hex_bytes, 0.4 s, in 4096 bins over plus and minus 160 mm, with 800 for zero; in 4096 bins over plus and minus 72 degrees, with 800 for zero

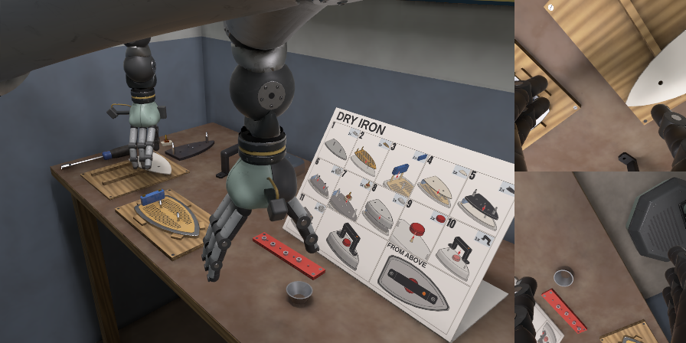R 4 362 499, 0 100 0, -96 0 -27, 126, tips 0 -75 145, 23 74 147, 0 74 147, -23 74 147. L -291 452 1067, 0 100 -1, 4 1 100, 104, tips 0 62 146, 23 -59 147, 0 -59 147, -23 -102 129. Base. Camera 550, 0 43 90, 100 1 0

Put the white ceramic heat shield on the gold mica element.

80080080080080080000080080080080080080080080080080080080094CC148338027FDB833428007F27EC8007FA7F28007FF7F08007F4801800800800
